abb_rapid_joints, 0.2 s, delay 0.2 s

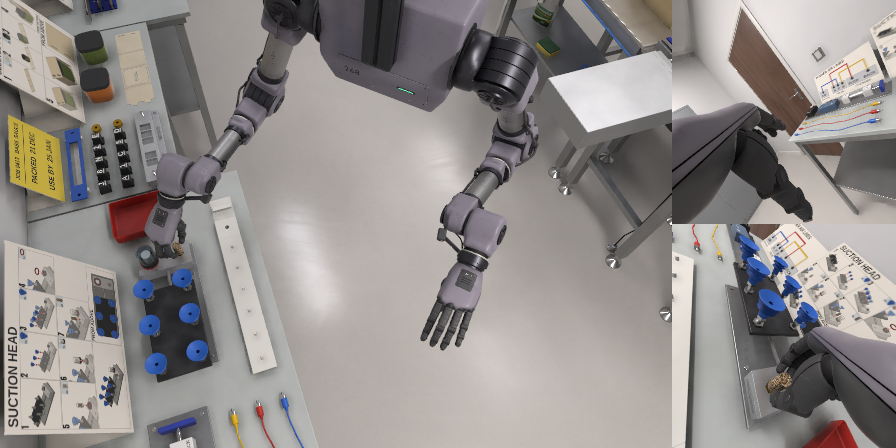R joints -5 19 103 17 -62 3, 458 -365 81, -2 -1 -100, 100 3 -2, 25, tips 15 27 124, 22 67 125, 5 66 125, -11 40 66, -27 38 59. L joints -30 12 134 -2 -37 14, 398 300 221, 50 0 -87, -87 0 -50, 96, tips 15 12 123, 26 -105 124, 5 -106 125, -16 -106 122, -40 -102 103. Torso joints 617. Base. Camera 847 281 1306, -45 -22 -87, -46 89 1
T_ROB_R: MoveAbsJ [-4.6,18.5,103.3,16.5,-62.1,2.5], vmax, fine, tool0;
T_ROB_R: g_MoveTo 24.9;
T_ROB_R: Set_thumb [14.8,26.7,124.3];
T_ROB_R: Set_index [22.2,66.9,125.5];
T_ROB_R: Set_middle [5.0,66.2,124.8];
T_ROB_R: Set_ring [-11.3,40.0,66.2];
T_ROB_R: Set_little [-27.1,37.8,59.2];
T_ROB_L: MoveAbsJ [-29.6,12.1,133.7,-2.1,-37.1,14.0], vmax, fine, tool0;
T_ROB_L: g_MoveTo 96.0;
T_ROB_L: Set_thumb [15.0,12.0,123.1];
T_ROB_L: Set_index [25.9,-105.4,124.4];
T_ROB_L: Set_middle [5.0,-106.2,125.3];
T_ROB_L: Set_ring [-16.1,-106.4,121.7];
T_ROB_L: Set_little [-39.7,-102.0,103.2];
Set_torso [616.5];
Set_base [0.0,0.0,0.0];

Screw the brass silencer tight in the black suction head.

T_ROB_R: MoveAbsJ [4.1,30.2,93.9,59.1,-74.1,-51.9], vmax, fine, tool0;
T_ROB_R: g_MoveTo 25.2;
T_ROB_R: Set_thumb [14.6,26.3,124.3];
T_ROB_R: Set_index [22.1,67.2,125.5];
T_ROB_R: Set_middle [5.0,65.7,124.8];
T_ROB_R: Set_ring [-11.3,40.0,66.4];
T_ROB_R: Set_little [-27.2,37.9,59.0];
T_ROB_L: MoveAbsJ [-29.6,12.2,133.7,-2.3,-37.1,14.1], vmax, fine, tool0;
Set_base [0.0,0.1,0.0];
